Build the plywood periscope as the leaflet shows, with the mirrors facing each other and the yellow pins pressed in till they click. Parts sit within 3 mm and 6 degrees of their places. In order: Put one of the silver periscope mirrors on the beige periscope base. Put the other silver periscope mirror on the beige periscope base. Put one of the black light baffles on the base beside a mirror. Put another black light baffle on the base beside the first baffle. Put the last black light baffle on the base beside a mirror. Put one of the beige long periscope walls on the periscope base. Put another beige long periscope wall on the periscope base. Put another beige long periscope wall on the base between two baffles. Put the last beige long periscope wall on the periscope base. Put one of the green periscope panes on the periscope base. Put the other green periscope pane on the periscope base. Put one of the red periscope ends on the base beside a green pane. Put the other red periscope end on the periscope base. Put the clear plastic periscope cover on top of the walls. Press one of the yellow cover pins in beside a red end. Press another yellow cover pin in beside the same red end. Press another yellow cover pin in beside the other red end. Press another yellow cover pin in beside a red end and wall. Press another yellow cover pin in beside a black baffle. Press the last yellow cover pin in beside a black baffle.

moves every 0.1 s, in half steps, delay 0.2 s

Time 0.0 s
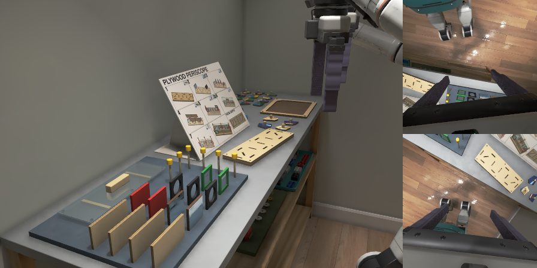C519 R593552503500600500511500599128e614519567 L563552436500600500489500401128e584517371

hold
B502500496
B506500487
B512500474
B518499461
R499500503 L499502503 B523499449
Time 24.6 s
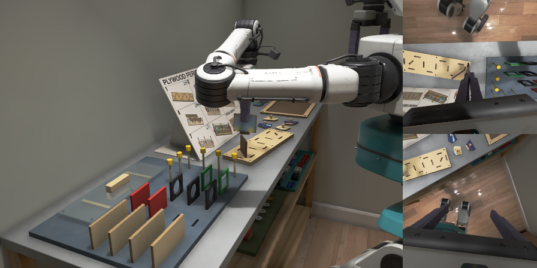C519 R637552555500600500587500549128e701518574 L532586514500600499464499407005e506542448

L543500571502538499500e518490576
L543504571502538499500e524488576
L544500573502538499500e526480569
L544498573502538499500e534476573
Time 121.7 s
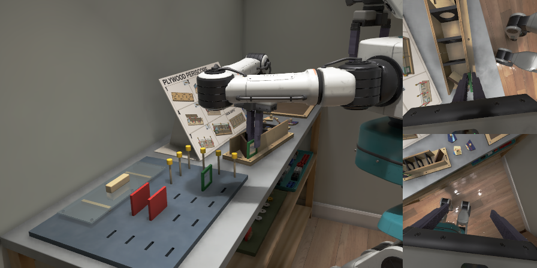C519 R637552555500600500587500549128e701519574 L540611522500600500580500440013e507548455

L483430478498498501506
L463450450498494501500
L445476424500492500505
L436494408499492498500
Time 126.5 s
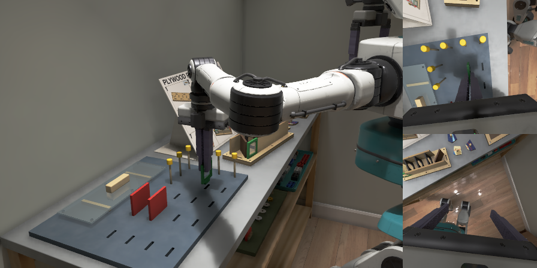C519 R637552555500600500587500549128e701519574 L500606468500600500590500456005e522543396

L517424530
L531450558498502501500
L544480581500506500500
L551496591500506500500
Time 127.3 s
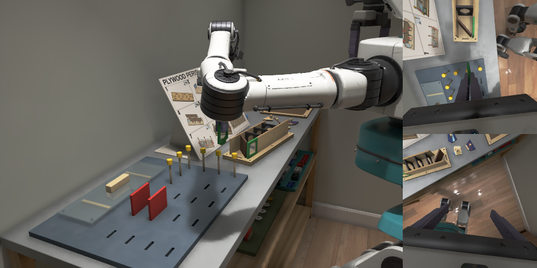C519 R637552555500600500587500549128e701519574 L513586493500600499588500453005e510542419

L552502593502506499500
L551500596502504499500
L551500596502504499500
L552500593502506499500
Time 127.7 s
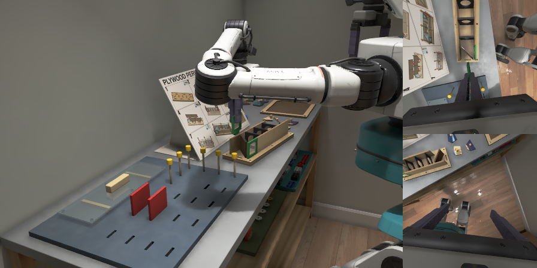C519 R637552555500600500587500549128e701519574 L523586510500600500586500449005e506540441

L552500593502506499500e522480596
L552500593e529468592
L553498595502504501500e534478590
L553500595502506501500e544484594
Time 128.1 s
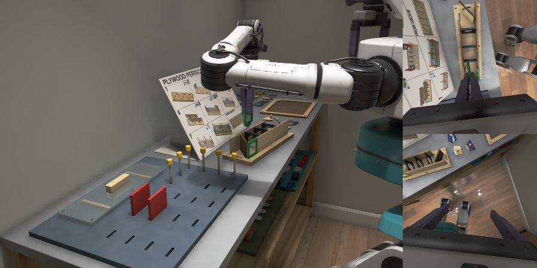C519 R637552555500600500587500549128e701519574 L536586534500600499584499446005e509538464

L553502595502506499500e548492586
L550500594502506499500
L550498592
L546500587502504501500
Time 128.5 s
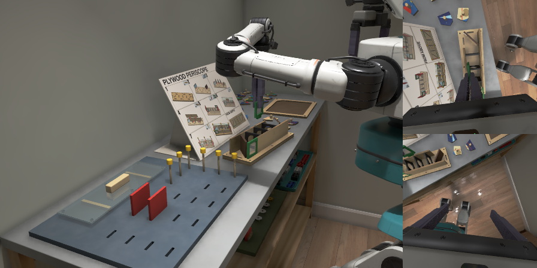C519 R637552555500600500587500549128e701519574 L548586554500600499582499443005e519534484

L542502580504506501500
L530514560
L520526540
L508528521
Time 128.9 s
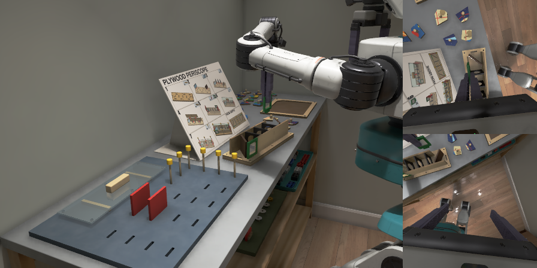C519 R637552555500600500587500549128e701519574 L558586572500600500580500440005e533533501

L502524508
L499512502500502500500
hold
L500500500500500500500
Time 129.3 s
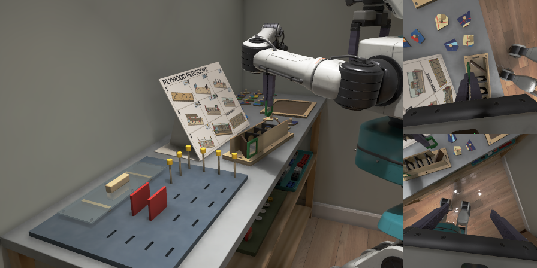C519 R637552555500600500587500549128e701519574 L560592576500600500580500440005e537535505

hold
hold
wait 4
L499518504
L500538506
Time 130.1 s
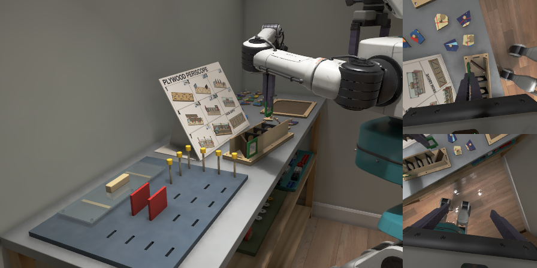C519 R637552555500600500587500549128e701519574 L560592576500600500580500440005e538535505

L501552504
L501554498
L500548494
L499538496
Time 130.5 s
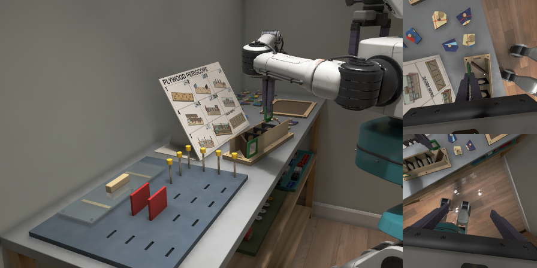C519 R637552555500600500587500549128e701519574 L560599577500600500580500440005e538539505

L499528498
L500518500
L500516500
L500516500
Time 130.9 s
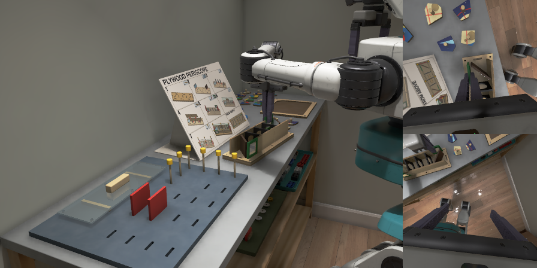C519 R637552555500600500587500549128e701519574 L560608576500600500580500440005e536543504

L500518500
hold
hold
hold
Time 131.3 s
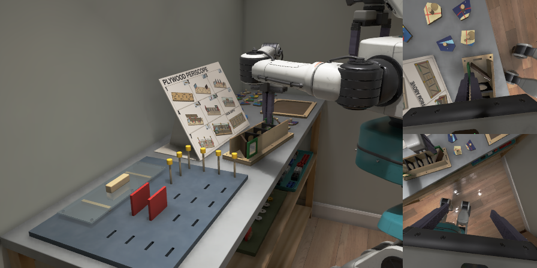C519 R637552554500600501587500549128e701519574 L560609576500600501580500440005e536544504

L500502500500500500514
L500502500498500501508
hold
hold
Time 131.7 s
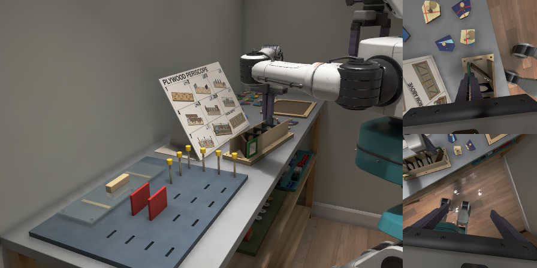C519 R637552555500600500587500549128e701519574 L560610576500600500580500440005e536545504

hold
hold
hold
hold
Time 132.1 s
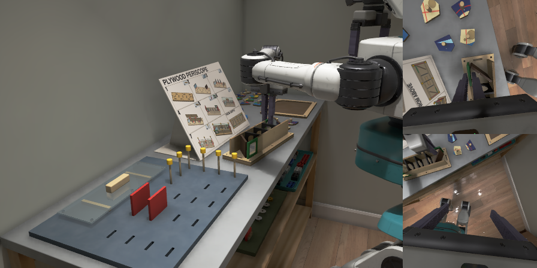C519 R637552555500600500587500549128e701519574 L560611576500600499580500440013e537545505

L498478501
L498454499
L496434493
L488430481500500500504
L470448453500498500500
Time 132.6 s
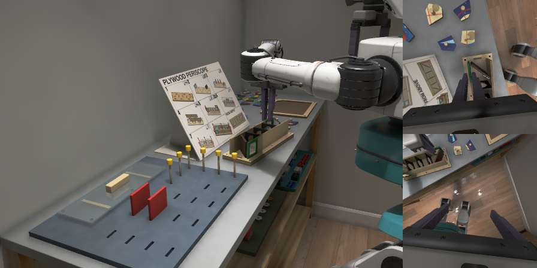C519 R637552555500600500587500549128e701519574 L559606576500600500580500440013e537542505

L451476425500496500500
L442492408
L441498405499496498503
L441502405
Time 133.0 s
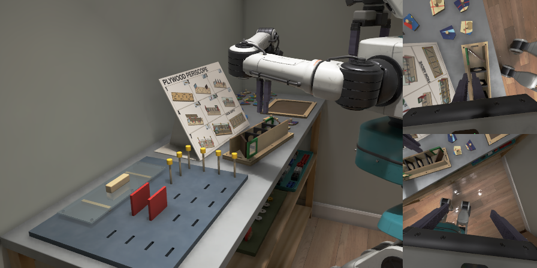C519 R637552555500600500587500549128e701519574 L551595564499600501581501441017e528537496

L439502405498496499500
L439502405498496499500
L441502405498496501500
L441502405498496501500
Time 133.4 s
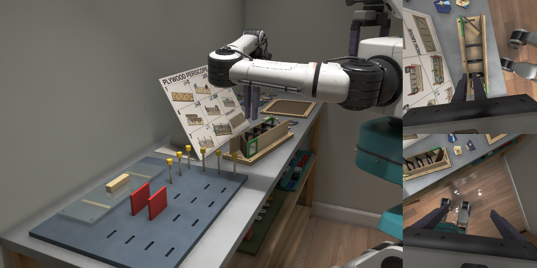C519 R637552555500600500587500549128e701519574 L538594543500600501582501443016e514539476

L441502405498496499500
L439502405498496499505
L440500407498496501503
L440500407498496501500
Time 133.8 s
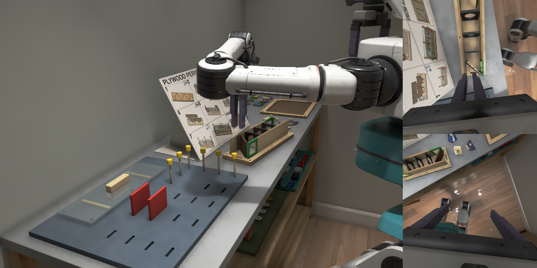C519 R637552555500600500587500549128e701519574 L525595522500600501584500446016e507541453

L442500407498496501503
L442500407498496501500
L440500407498496499500
L440500407498496499500
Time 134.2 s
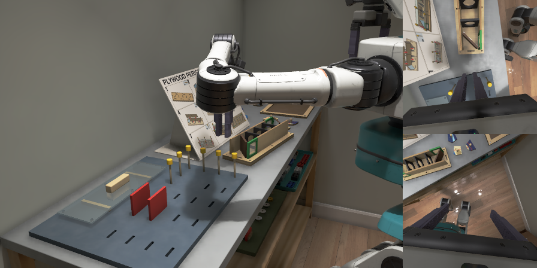C519 R637552555500600500587500549128e701519574 L514595505500600501585501448019e507542431

L440500407498496501500
L440500407501496502500
L440500407500496500500
L439500405498496501500e533506441
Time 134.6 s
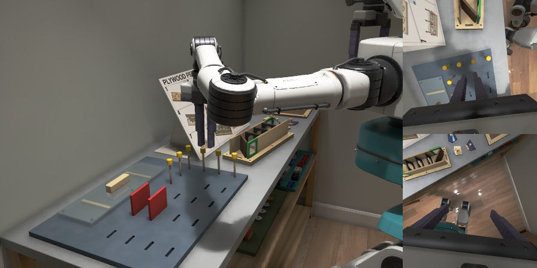C519 R637552555500600500587500549128e701519574 L499595482500600500587500451020e513543412

L440500407498496501503e531508449
L442500407498496501500e529508456
L442500408498496501500e527504463
L444502414498496501500e523504471
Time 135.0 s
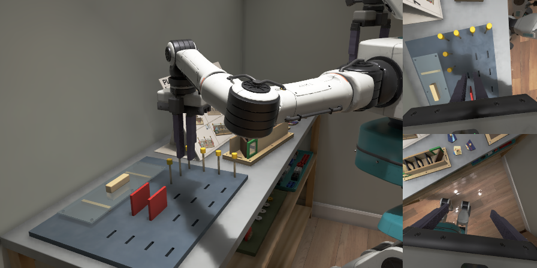C519 R637552555500600500587500549128e701519574 L486595461500600501588500453020e520544398

L451506423498496501500e517502480
L462520442e513502482
Re501500502 L474532462499498502500e511504488
L488532481
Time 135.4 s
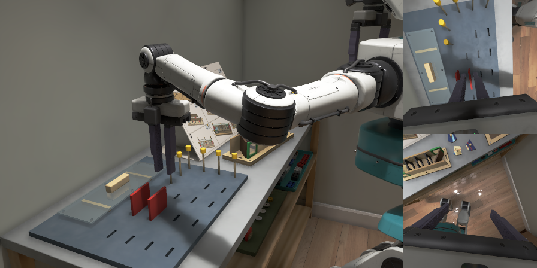C519 R637552555500600500587500549128e701519574 L474596443501600500590500456023e525545392

L496524493
L500514500500500500500
hold
hold
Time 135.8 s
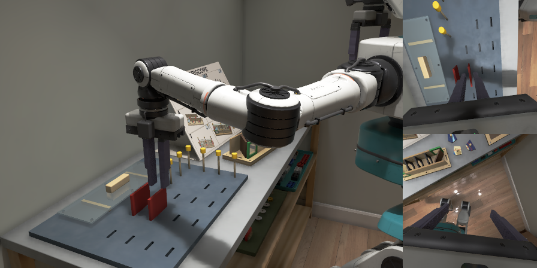C519 R637552555500600500587500549128e701519574 L472602439500600500590500456023e527545390

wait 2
L500518500
L500536500
L500542500
L500536500
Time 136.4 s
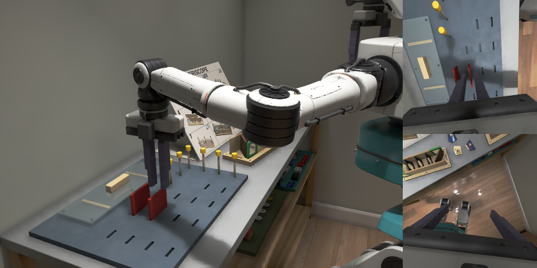C519 R637552555500600500587500549128e701519574 L472603440500600500590500456023e527545390

L500522500
hold
hold
L500500500500500500477
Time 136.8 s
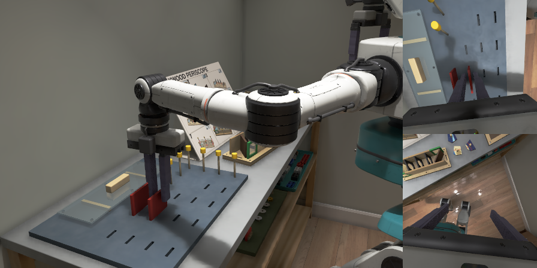C519 R637552555500600500587500549128e701519574 L472611440500600500590500456023e528545389

hold
hold
hold
hold
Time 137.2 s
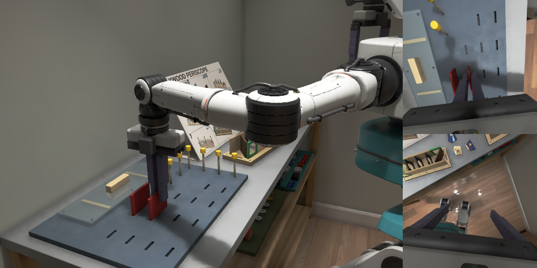C519 R637552555500600500587500549128e701519574 L472611440500600500590500456011e528545389

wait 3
L500474500
L500448500
L500430500
L501420502500498500500e491504511
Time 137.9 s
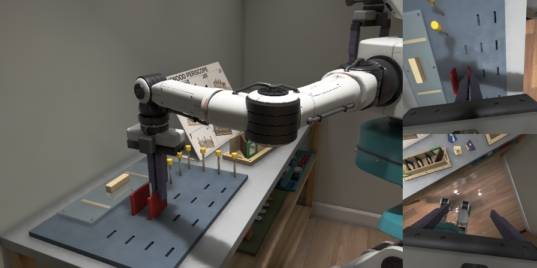C519 R637552555500600500587500549128e701519574 L472609440500600500590500456005e528545389

L508416514500492500500
L519424530500486500500
L533452551498476499500
L544480566498466499500
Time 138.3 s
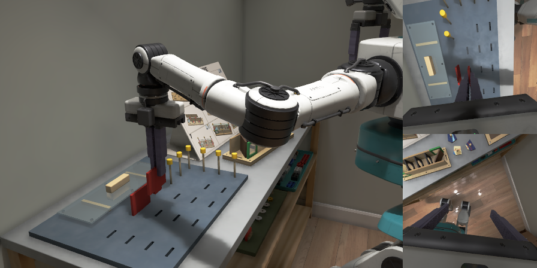C519 R637552555500600500587500549128e701519574 L473592441500600501591501459005e526545391

L549496575500464500500
L549500577502464499500
L551500577501462498500
L549500577501462498500
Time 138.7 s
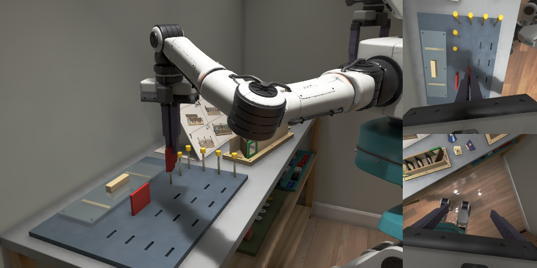C519 R637552555500600500587500549128e701519574 L480586452499600499597500477005e522544396

L549502575502464499500
L549500575502462499500
L549500575502462499500
L549500575500462500500
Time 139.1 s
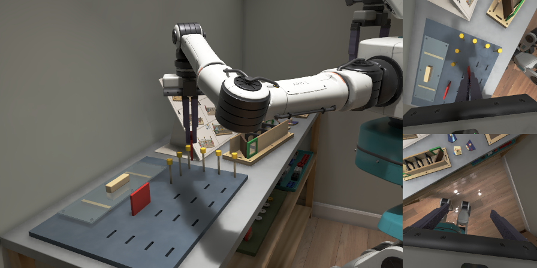C519 R637552555500600500587500549128e701519574 L492586471500600500600500508005e516543404

L549500577500462500500
L549500577502462499500e479490564
L549500575502464499500e483486563
L549500575502464499500
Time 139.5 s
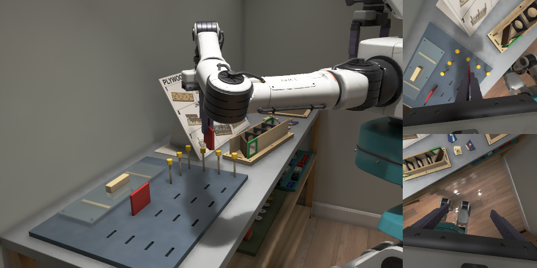C519 R637552555500600500587500549128e701519574 L503586488500600499593501536005e510542417

L549500575500462500500
L548500573500462500500
L545500570502466499500
L541504563502470499500
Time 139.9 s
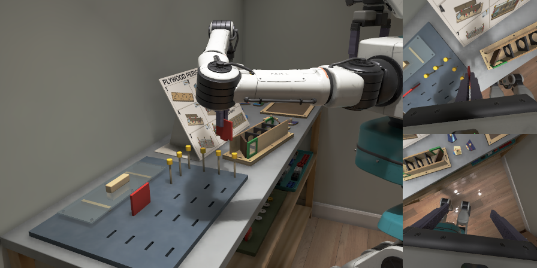C519 R637552555500600500587500549128e701519574 L513586502500600500582500557005e507540433

L531516549502476499500
L522528533500482500500
L511528518502490499500
L504522507
